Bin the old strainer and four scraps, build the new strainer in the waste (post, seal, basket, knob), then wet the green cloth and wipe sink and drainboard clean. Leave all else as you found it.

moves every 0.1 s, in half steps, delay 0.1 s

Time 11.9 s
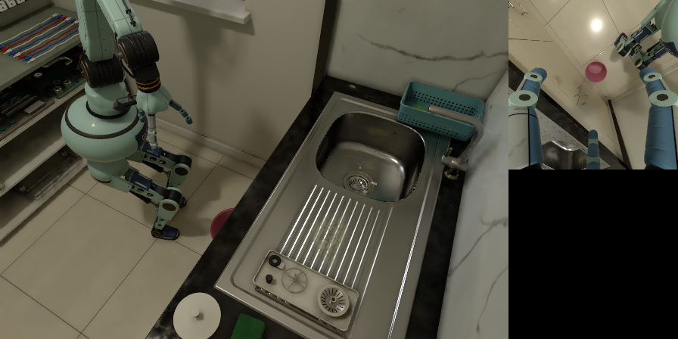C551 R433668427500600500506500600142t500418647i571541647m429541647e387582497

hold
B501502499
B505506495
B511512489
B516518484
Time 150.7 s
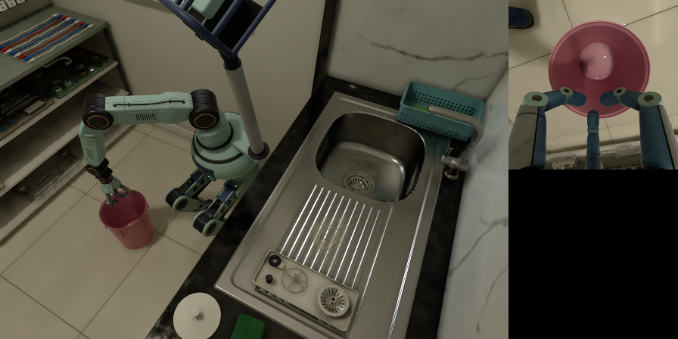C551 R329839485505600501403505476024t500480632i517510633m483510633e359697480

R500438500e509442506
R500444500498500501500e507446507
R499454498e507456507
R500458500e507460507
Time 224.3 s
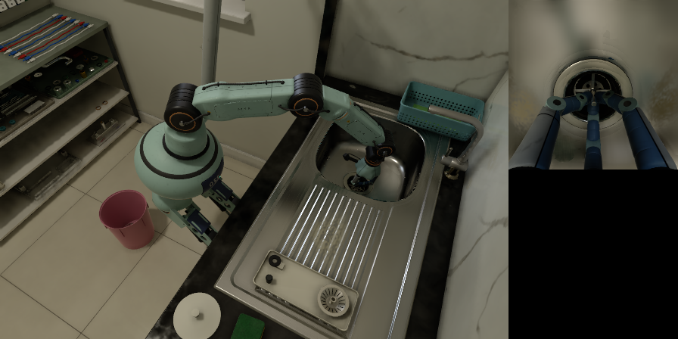C551 R604768454493599508584502554000t500491646i508506646m496503645e538655449

R500506500t502515491i483481484m506498497
R500506500t502517490i481480483m508496495
Rt502518488i479479480m510495493
Rt502519489m511494493
Rt502518489
Rt502518489m510495494
Rt502518489
Rt502518489i479478480
Rt502518489
Rt501514492i482486486m507497496
R500504500t500505498i494494496m503499499
R500502500t500499500i501500500m499500500
Rt500497500i504501500m497501500
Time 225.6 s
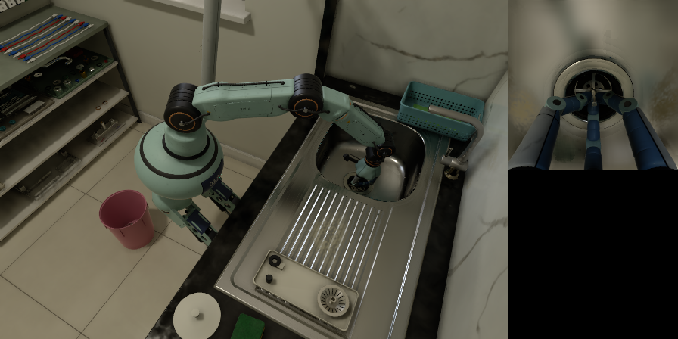C551 R604768453493599508584502554000t500490646i507507646m497502645e538656449

Rt500495500i505501500m496502500
Rt500490500i508503500m488507501
Rt500492500i508503500
Rt500496500i504502500
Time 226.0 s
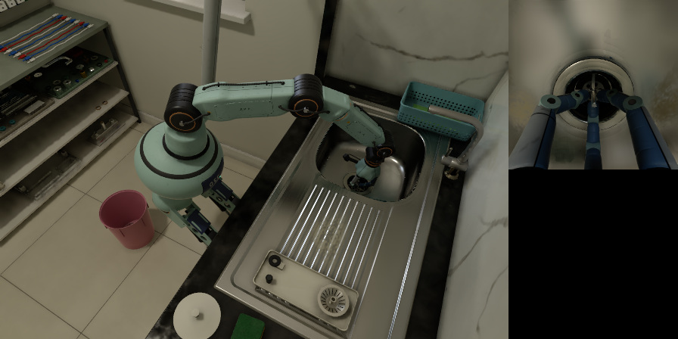C551 R604768454492599508584502554015t500483646i514509646m489506645e538656449

Rt500500501m496502501
Rm496502502
Rm495502502
Rm495503502
R499496498m495503502
R499490498m494503502
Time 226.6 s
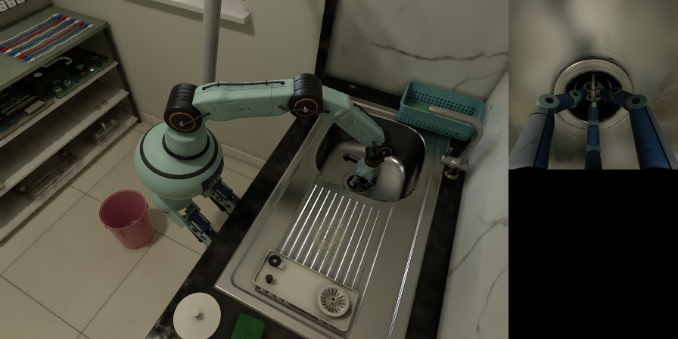C551 R604768454493599508584502554020t500481647i516510646m486508646e538656449

R500484500
R499480503m499500500
R499474503499500498500m502499499
R498470501496500498500
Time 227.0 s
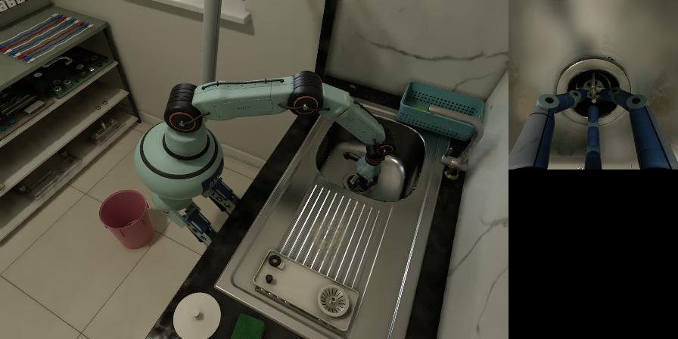C551 R604765454493599508584502554024t500481647i516510646m481511648e537653449

R497466502491500494500
R498462504490500492500
R499468503493500493500
R500478500494500494500
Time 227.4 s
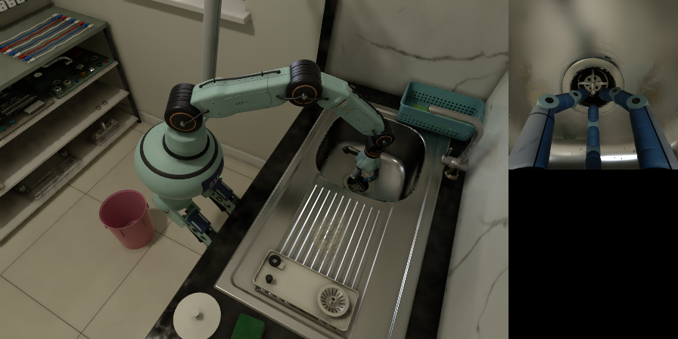C551 R603757454497600503584501554023t500481647i516510646m483510647e535644450

R500490500
hold
hold
R497476499t500494500i505502500m495503500
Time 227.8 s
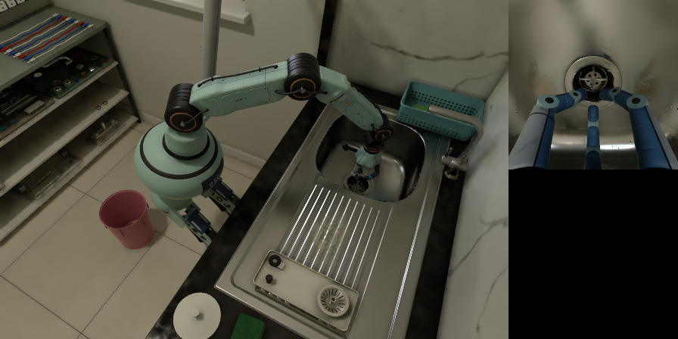C551 R604754454500600500584500554023t500481647i516510646m483510647e534640451

R494448499t500487500i511506500m489506500
R492420495
R490404492
R485402488
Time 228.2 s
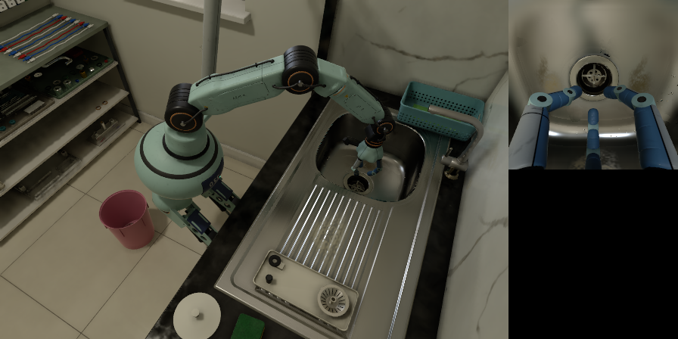C551 R603744454500600500584500554042t500470647i524514646m475514647e530633450

R480404482
R472408470498498501500
R463416459498496501500
R454424448501496502500
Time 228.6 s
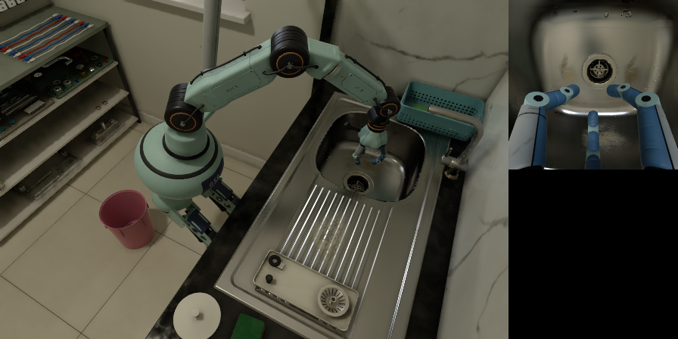C551 R598723449500600500584500554048t500468647i527516647m472516647e522618448

R447436441501496502500
R444448436501494502500
R443456430499494503500
R442468428498494501500
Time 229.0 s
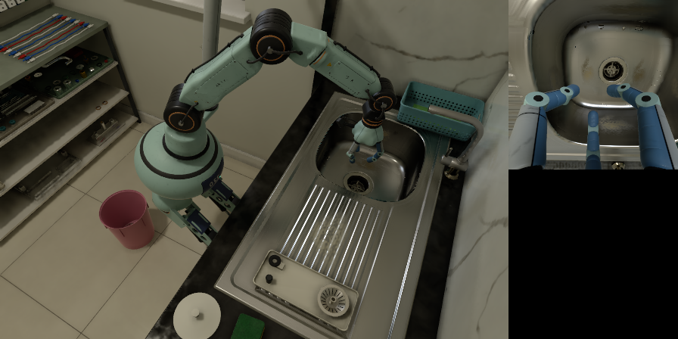C551 R587708437501600500582499557048t500468647i527516647m472516647e510605443

R440478424498492501500
R439492423499492503500
R438500418501492502500
R435502418500492500500
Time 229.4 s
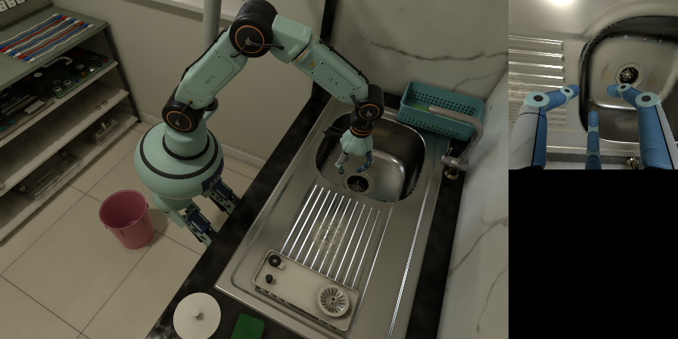C551 R573703420500600500579500562048t500468647i527516647m472516647e500598437

R433500417498492501500
R434500419498492501500
R435502420498492501500
R435502420498492501500
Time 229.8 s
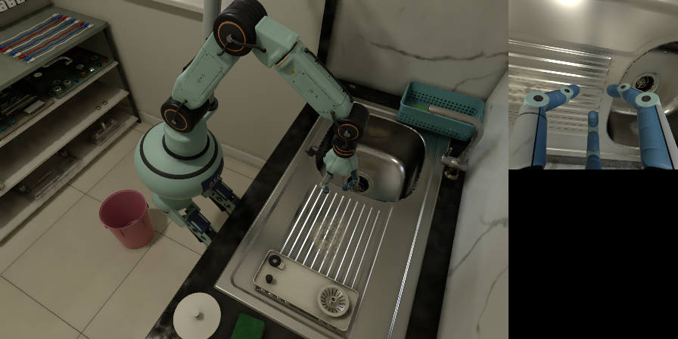C551 R559703401500600500575499567048t500468647i527516647m472516647e492594432

R436502419498492501500
R437504421498492501500
R439504423499494503500
R436502419499492503500
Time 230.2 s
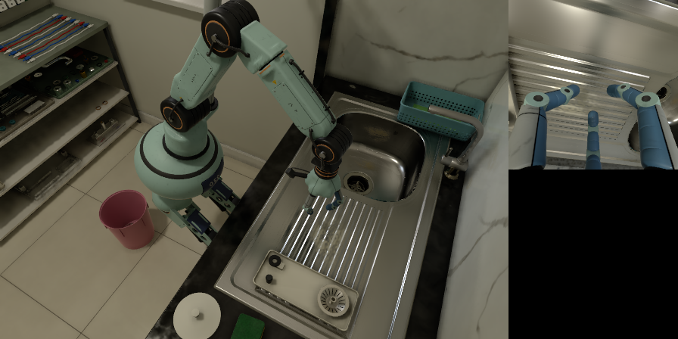C551 R545704384501600500570500571048t500468647i527516647m472516647e487593427

R435502418498492501500
R435504420498492501500
R435506420498492501500
R435506420500492500500
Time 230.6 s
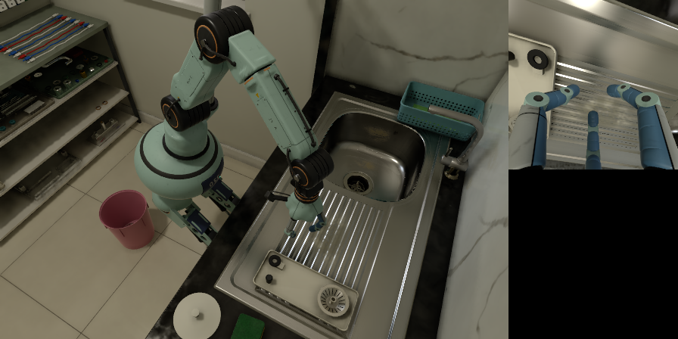C551 R530704366500600500566500575048t500468647i527516647m472516647e484593421

R438504425500494500500
R452502440498494501500
R469502458
R485502479498498501500
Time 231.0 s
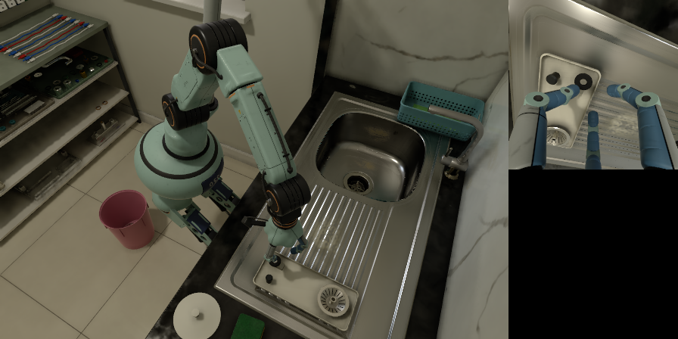C551 R517705350500600501562499579048t500468647i527516647m472516647e481596413

hold
hold
hold
hold
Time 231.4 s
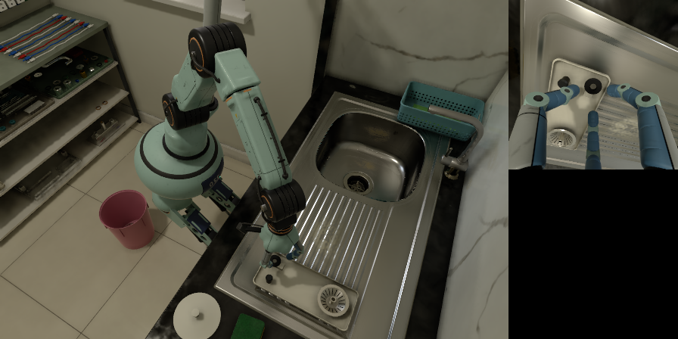C551 R515706347500600500561500579048t500468647i527516647m472516647e481596412

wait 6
Rt500494502i506503502m495503502
Rt500479504i519511504m482511504
Rt500464503i529517503m471517503
Rt500459498i536521498m464521498
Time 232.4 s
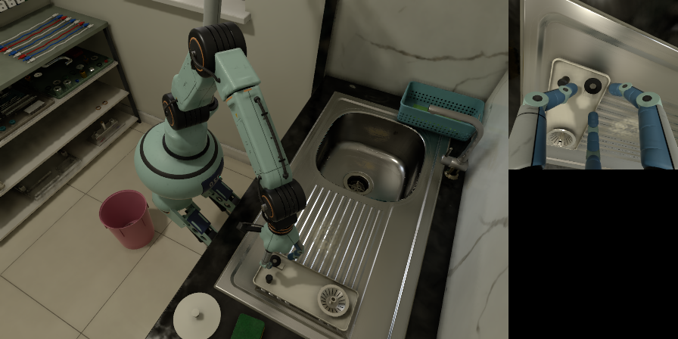C551 R516706347500600500561500579063t500460649i534520649m466519649e481596412

Rt500473496i527516496m473516496
Rt500484496i516509496
Rt500493498
Rm498501499
